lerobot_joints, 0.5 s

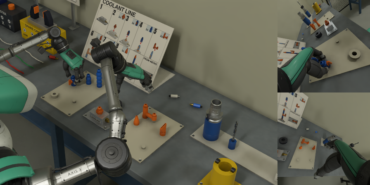R joints 115 19 -67 87 -114 102 -119, 558 -6 277, 0 0 -100, 100 0 0, 96, tips 15 -12 123, 21 106 124, 4 106 125, -13 107 122, -28 104 102. L joints 63 70 -39 73 108 -83 -66, 532 446 34, 0 0 -100, -47 88 0, 17, tips 15 -30 124, 24 -62 125, 6 -62 125, -10 -41 57, -21 -41 51. Torso joints 180. Camera -70 -1083 1249, 41 67 -62, 86 -50 3
{"right_j1.pos": 114.9, "right_j2.pos": 19.0, "right_j3.pos": -67.2, "right_j4.pos": 87.1, "right_j5.pos": -113.9, "right_j6.pos": 102.3, "right_j7.pos": -119.1, "right_grip.pos": 100, "right_thumb_x.pos": 14.9, "right_thumb_y.pos": -12.0, "right_thumb_z.pos": 123.1, "right_index_x.pos": 21.1, "right_index_y.pos": 105.6, "right_index_z.pos": 124.2, "right_middle_x.pos": 3.9, "right_middle_y.pos": 106.3, "right_middle_z.pos": 125.3, "right_ring_x.pos": -12.6, "right_ring_y.pos": 106.7, "right_ring_z.pos": 121.6, "right_little_x.pos": -28.2, "right_little_y.pos": 104.3, "right_little_z.pos": 102.2, "left_j1.pos": 62.8, "left_j2.pos": 70.4, "left_j3.pos": -39.3, "left_j4.pos": 72.5, "left_j5.pos": 108.1, "left_j6.pos": -83.3, "left_j7.pos": -66.2, "left_grip.pos": 18, "left_thumb_x.pos": 14.7, "left_thumb_y.pos": -30.0, "left_thumb_z.pos": 123.6, "left_index_x.pos": 23.8, "left_index_y.pos": -62.4, "left_index_z.pos": 125.2, "left_middle_x.pos": 5.7, "left_middle_y.pos": -61.7, "left_middle_z.pos": 124.9, "left_ring_x.pos": -9.6, "left_ring_y.pos": -40.9, "left_ring_z.pos": 57.2, "left_little_x.pos": -21.4, "left_little_y.pos": -41.0, "left_little_z.pos": 51.4, "t1.pos": 180.4}

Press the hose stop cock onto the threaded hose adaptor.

{"right_j1.pos": 114.9, "right_j2.pos": 19.0, "right_j3.pos": -67.2, "right_j4.pos": 87.1, "right_j5.pos": -113.9, "right_j6.pos": 102.3, "right_j7.pos": -119.1, "right_grip.pos": 100, "right_thumb_x.pos": 14.9, "right_thumb_y.pos": -12.0, "right_thumb_z.pos": 123.1, "right_index_x.pos": 21.1, "right_index_y.pos": 105.6, "right_index_z.pos": 124.3, "right_middle_x.pos": 3.9, "right_middle_y.pos": 106.3, "right_middle_z.pos": 125.3, "right_ring_x.pos": -12.6, "right_ring_y.pos": 106.7, "right_ring_z.pos": 121.6, "right_little_x.pos": -28.2, "right_little_y.pos": 104.3, "right_little_z.pos": 102.2, "left_j1.pos": 62.8, "left_j2.pos": 70.4, "left_j3.pos": -39.3, "left_j4.pos": 72.5, "left_j5.pos": 108.1, "left_j6.pos": -83.2, "left_j7.pos": -66.2, "left_grip.pos": 1, "left_thumb_x.pos": 17.8, "left_thumb_y.pos": -55.6, "left_thumb_z.pos": 114.1, "left_index_x.pos": 21.8, "left_index_y.pos": -47.9, "left_index_z.pos": 120.2, "left_middle_x.pos": 5.7, "left_middle_y.pos": -50.1, "left_middle_z.pos": 119.8, "left_ring_x.pos": -10.0, "left_ring_y.pos": -42.7, "left_ring_z.pos": 55.9, "left_little_x.pos": -21.1, "left_little_y.pos": -40.9, "left_little_z.pos": 51.2, "t1.pos": 180.5}
